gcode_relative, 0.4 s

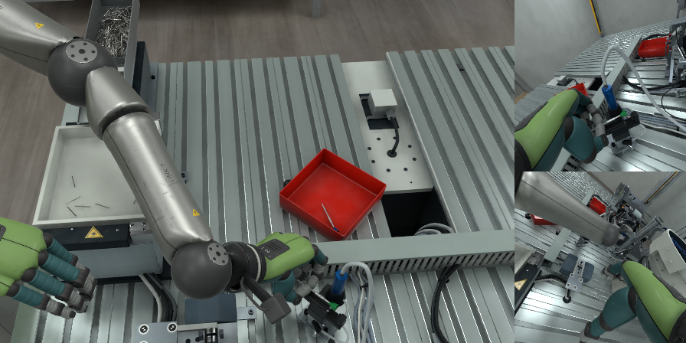R 524 0 270, 0 0 -100, 91 41 0, 96, tips 15 -12 123, 21 106 124, 4 106 125, -13 107 122, -28 104 102. L 781 231 110, 36 11 -93, -18 -97 -18, 0, tips 18 -39 106, 19 -51 108, 7 -44 68, -10 -41 60, -21 -40 55. Camera 881 -93 806, -32 53 -78, 85 52 0

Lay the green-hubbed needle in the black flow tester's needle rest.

T2 G91 G1 X6.2 Y-0.6 Z-5.1 A0.3 B1.8 C0.1 S0.3
